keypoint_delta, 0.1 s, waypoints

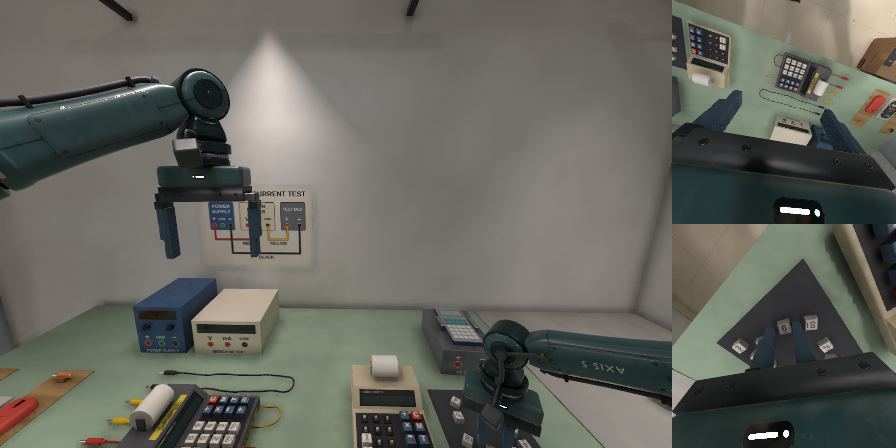R 288 484 362, 0 100 0, -87 0 49, 24. L -183 109 353, 0 100 0, -100 0 -5, 110. Base. Camera 515, 0 20 98, 100 0 0

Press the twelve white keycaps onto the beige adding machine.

R498498499502500501502500501 L500501500 B500500500
